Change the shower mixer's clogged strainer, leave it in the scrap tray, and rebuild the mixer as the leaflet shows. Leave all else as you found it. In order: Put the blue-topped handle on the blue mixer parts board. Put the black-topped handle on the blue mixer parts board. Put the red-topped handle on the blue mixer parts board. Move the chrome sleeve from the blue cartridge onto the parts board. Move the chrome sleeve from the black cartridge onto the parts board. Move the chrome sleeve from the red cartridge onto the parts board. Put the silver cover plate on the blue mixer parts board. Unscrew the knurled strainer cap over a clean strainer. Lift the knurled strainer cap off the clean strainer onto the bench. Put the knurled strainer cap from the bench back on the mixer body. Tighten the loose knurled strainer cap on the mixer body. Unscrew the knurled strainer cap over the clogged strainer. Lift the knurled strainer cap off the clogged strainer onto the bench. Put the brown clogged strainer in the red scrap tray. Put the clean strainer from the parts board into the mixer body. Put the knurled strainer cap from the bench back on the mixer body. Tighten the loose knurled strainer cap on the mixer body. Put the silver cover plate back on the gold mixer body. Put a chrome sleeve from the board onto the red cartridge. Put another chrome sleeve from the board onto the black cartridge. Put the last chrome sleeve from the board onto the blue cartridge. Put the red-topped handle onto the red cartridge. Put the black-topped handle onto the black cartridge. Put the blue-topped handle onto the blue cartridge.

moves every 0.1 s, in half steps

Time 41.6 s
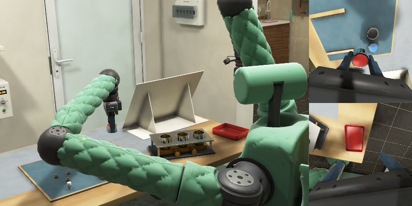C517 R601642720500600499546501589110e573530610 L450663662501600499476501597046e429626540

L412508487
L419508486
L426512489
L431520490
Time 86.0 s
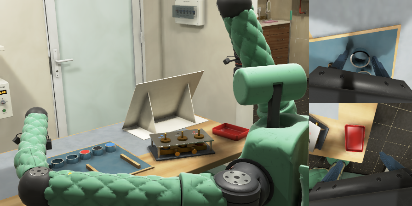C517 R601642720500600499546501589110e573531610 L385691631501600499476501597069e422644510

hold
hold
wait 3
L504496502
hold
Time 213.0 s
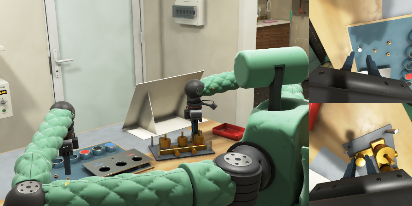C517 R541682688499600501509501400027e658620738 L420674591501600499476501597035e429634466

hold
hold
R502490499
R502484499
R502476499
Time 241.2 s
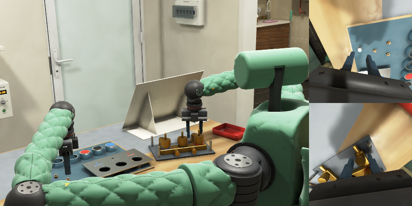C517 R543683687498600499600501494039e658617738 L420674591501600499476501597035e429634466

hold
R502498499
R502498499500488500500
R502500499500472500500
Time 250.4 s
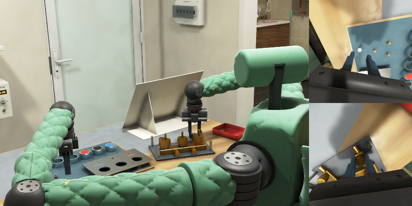C517 R543683687498600499600502495033e658619738 L420674591501600499476501597035e429633466

hold
hold
R500498497500496500500
R500498497500484500500e488490501
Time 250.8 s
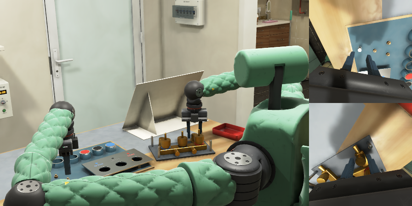C517 R542683687499600499600501497038e658619738 L420674591501600499476501597035e429633466

R500498497500466500500
R502496499500444500500
R502496499500426500500
R502496499501412502500e491500502
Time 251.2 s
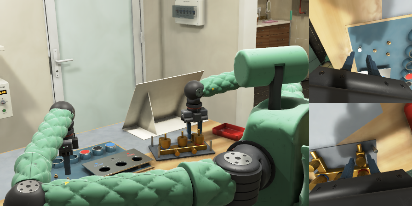C517 R543683687499600498592501540038e658619738 L420674591501600499476501597035e429633466

R502498499501402502500
R502496499500400500500
R500498497500398500500e488500501
R500496497500396500500
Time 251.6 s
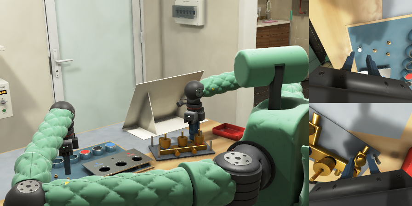C517 R543683688500600498541502591038e658619738 L420674591501600499476501597035e429633466

R500496497500396500500
R502496499500398500500e490500503
R502498499500398500500
R502498499500398500500
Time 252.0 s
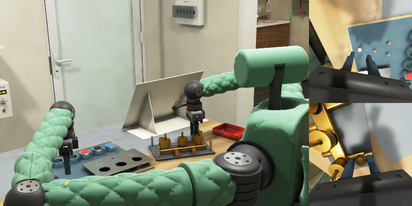C517 R543683688502600499470502595038e658620738 L420674591501600499476501597035e429633466

R502498499500396500500e490502503
R500496497500396500500
R500496497500396500500
R500498497500398500500e491502502
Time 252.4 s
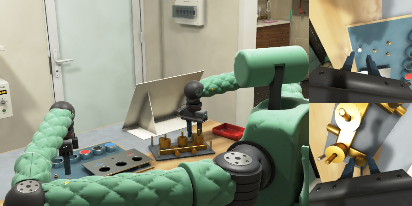C517 R543683689502600500413502550038e657621739 L420674591501600499476501597035e429633466

R502498499500398500500
R502496499500396500500e491500502
R502496499500396500500
R503498498500396500500e491498504
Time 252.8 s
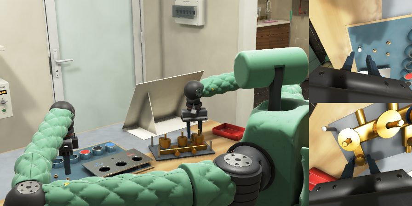C517 R542683689501600501403502477038e657622739 L420674591501600499476501597035e429634466

R502498496500398500500
R500496497500400500500
R500498497500396500500e491502502
R502496499500398500500
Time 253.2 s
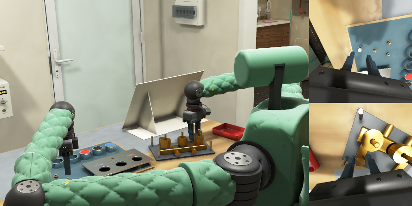C517 R541683688500600502443502418038e657622739 L420674591501600499476502597035e429633466

R502496499500400500500
R502498499500404500500e490500503
R500498497500416500500
R500498497500434500500
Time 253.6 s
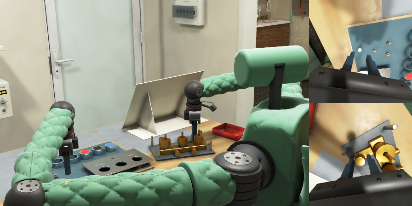C517 R541683687499600501505501400038e657623739 L420674591501600499476501597035e429633466

R500498497500454500500
R502496499500474500500
R502496499
hold
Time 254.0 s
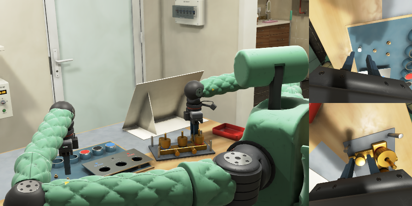C517 R541683687499600501521501402038e657624739 L420674591501600499476501597035e429633466

R500498497500500500495
hold
hold
R502496499500500500495
hold
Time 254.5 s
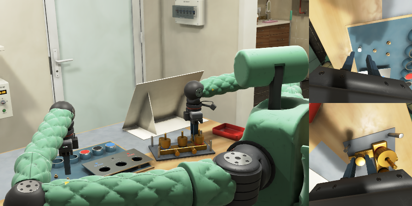C517 R541683687499600501521501402028e657624739 L420674591501600499476501597035e429633466

R500496497501502502495
hold
R500496497500500500495
hold
hold
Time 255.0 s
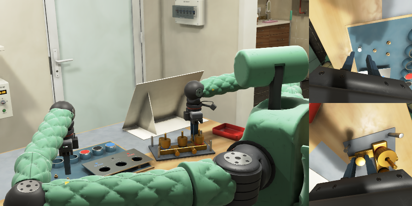C517 R541683687499600501521501402027e657624739 L420674591501600499476501597035e429633466

R502496496500508500500
R502496496500520500500
R502496496500532500500e488492501
R502496496500542500500
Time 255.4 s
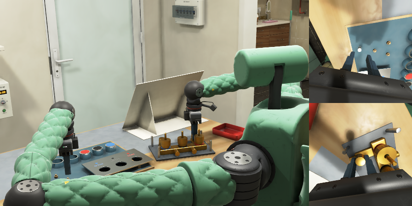C517 R541683688499600501505501400027e658623739 L420674591501600499476502597035e429633466

R502496496500550500500
R502496496500554500500
R502496496500556500500e488492501
R502496496500558500500
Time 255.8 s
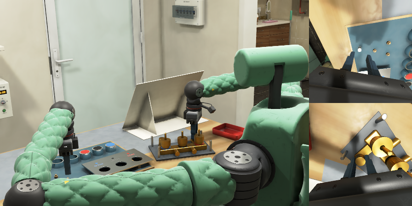C517 R541683688499600502467501406027e658623739 L420674591501600499476502597035e429633466

R502496496500558500500
R502496496500558500500
R502496496500558500500
R502496496500558500500e490492500
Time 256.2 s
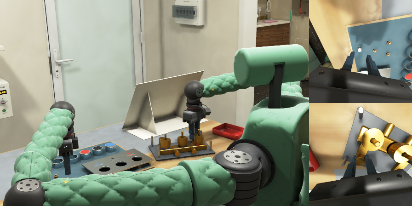C517 R541683689500600502432501427027e658623739 L420674591501600499476502597035e429633466

R502496496500558500500
R502496496499556498500
R502498496499556498500
R502498496500556500500
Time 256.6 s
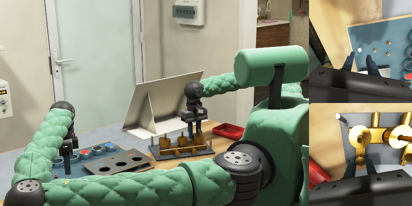C517 R542683689501600501409501459027e658622739 L420674591501600499476501597035e429633466

R502498496500558500500e490492500
R502498496500558500500
R502496496500558500500
R502496496500556500500
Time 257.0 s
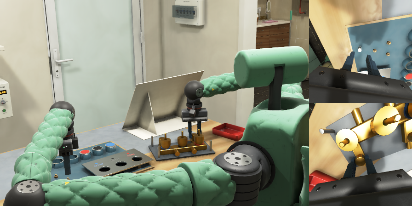C517 R542683689501600501400501499027e658622739 L420674591501600499476502597035e429633466

R502496496500556500500
R502496496500558500500e488492501
R502496496500558500500
R499496496500556500500
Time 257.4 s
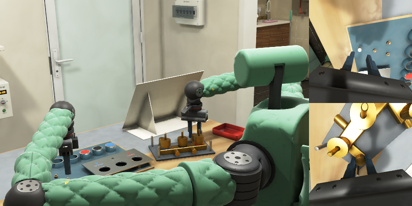C517 R543683689502600500408501539027e658621739 L420674591501600499476501597035e429633466

R499496496500556500500
R499496496500556500500e488492501
R499496496500558500500
R499496496500558500500
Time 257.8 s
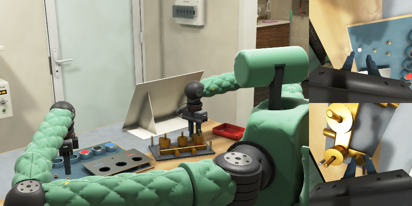C517 R543683689502600500431501572027e658621739 L420674591501600499476502597035e429633466

R499496496500558500500
R499496496500556500500e490492500
R499496496500556500500
R499496496500558500500
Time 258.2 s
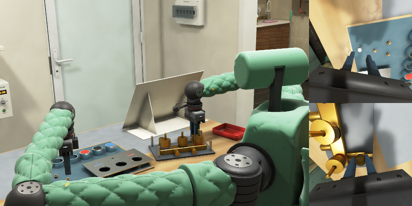C517 R544683689502600499465501594027e658621738 L420674591501600499476502597035e429634466

R499496496500556500500
R498496497500558500500e487490503
R498496497500558500500
R498496497500556500500
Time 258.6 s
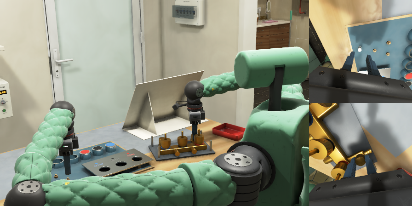C517 R544683688501600498505501600027e658620738 L420674591501600499476501597035e429634466

R499496496500556500500
R499496496501556502500e491492502
R498496497501556502500
R498496497500556500500
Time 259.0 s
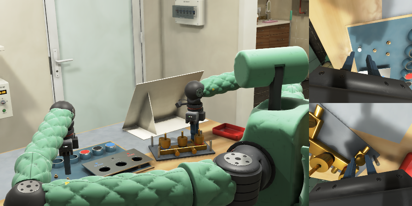C517 R544683688500600498544501590027e658619738 L420674591501600499476501597035e429633466

R498496497500558500500
R499496498500556500500
R499496498501558502500e491492502
R499496498501558502500
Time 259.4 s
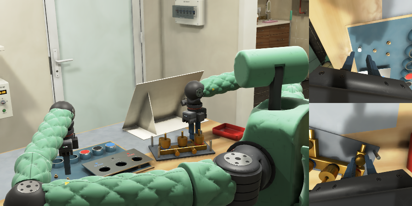C517 R544683687500600498576501565027e658619738 L420674591501600499476501597035e429633466

R499496498500558500500
R499496498500558500500
R499498498500558500500e490492500
R499498498501556502500
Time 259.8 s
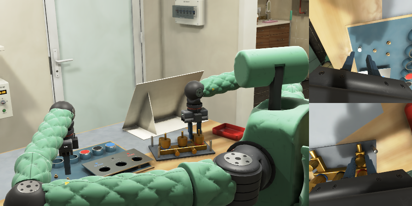C517 R543683687499600498596501529027e658619738 L420674591501600499476501597035e429633466

R499498498501552502500
R499498498500546500500
R500498497500536500500
R502498499500528500500
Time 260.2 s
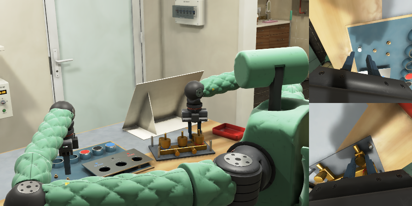C517 R543683687499600499600501499027e658619738 L420674591501600499476501597035e429634466

hold
hold
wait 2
R502498499500502500515
R502498499500502500511
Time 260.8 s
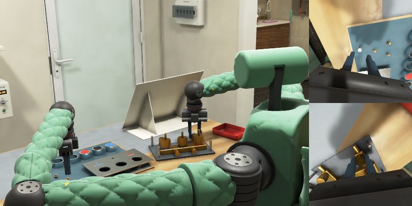C517 R543683687499600499600501495027e658619738 L420674591501600499476501597035e429634466

hold
hold
hold
R500496497
R500496497500496500500e488490501
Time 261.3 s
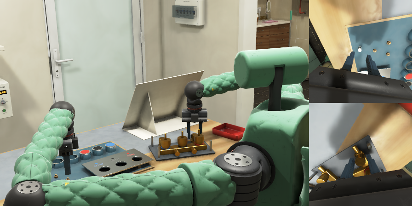C517 R543683687499600499600501495038e658619738 L420674591501600499476501597035e429634466

R499496498501482502500
R500496500501466502500
R502498499500444500500
R502498499500426500500e490498503
